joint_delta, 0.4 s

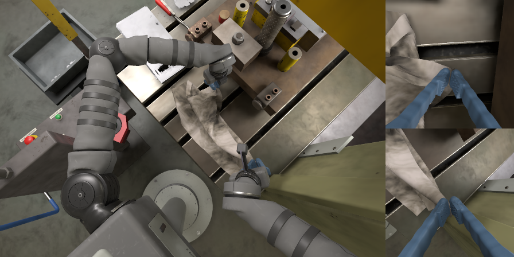R joints 132 12 -117 130 105 -77 -107, 428 -15 203, 51 -2 -86, 78 -42 47, 1. L joints 93 50 -106 91 -116 88 -87, 575 310 42, 5 0 -100, 97 -22 4, 1. Camera 259 110 947, 13 14 -98, 74 -68 0

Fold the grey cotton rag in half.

R529568538506563506429502 L603607524629489573543501
